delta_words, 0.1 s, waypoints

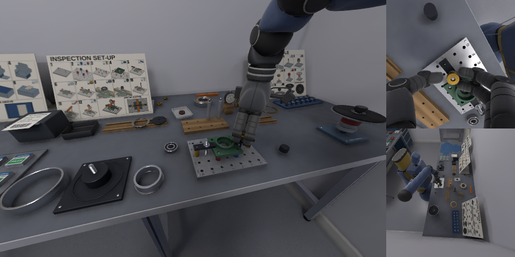R 160 255 327, 0 100 0, -46 -1 -89, 28, tips 0 -26 158, 15 24 160, -15 24 160. Base. Head -3 34. Camera 316, 0 56 83, 100 0 0

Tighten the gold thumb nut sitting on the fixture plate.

R left 1 away 1 ccw 15t500500500i500500500m500500500
